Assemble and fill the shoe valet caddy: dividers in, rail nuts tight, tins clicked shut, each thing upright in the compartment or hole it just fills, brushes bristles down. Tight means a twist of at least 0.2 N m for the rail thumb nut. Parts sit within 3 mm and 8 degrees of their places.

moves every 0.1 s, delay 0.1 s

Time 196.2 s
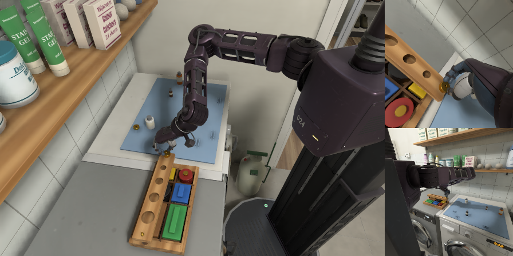C545 R474658375499600499400499508007t500532601i520549603m506554604r492536547l482535543e507589435

Rt508482503i500515502m499511502l501499504
Rt506487502i500513501m500509501
Rt504494501i500504500m499503500r500500502l500500501
Ri500499500r500500502l500500501
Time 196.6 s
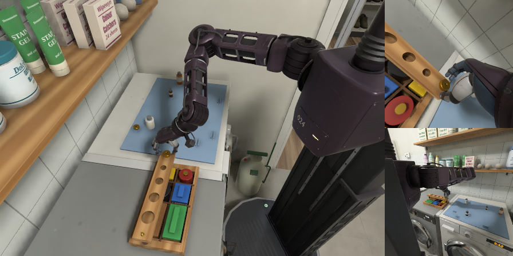C545 R475659375500600500400500509039t511515604i520566605m505565605r492534554l482533548e507589435

Ri500498500m500499500l500500501
Rl500500501
Rl500500501
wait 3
R500487500e500487502
R497476503e501477505
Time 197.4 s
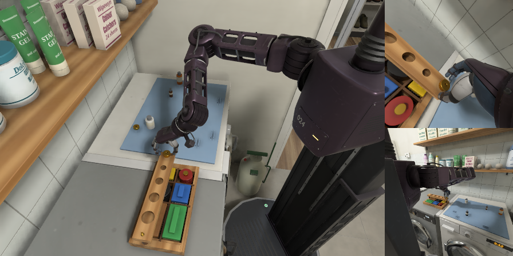C545 R475659375500600500400500509039t513514604i520565605m505565605r492534556l482533550e507589435

R488482516500498500500
R479497531500497500500
R473508540500496500500
R471513542500495500500
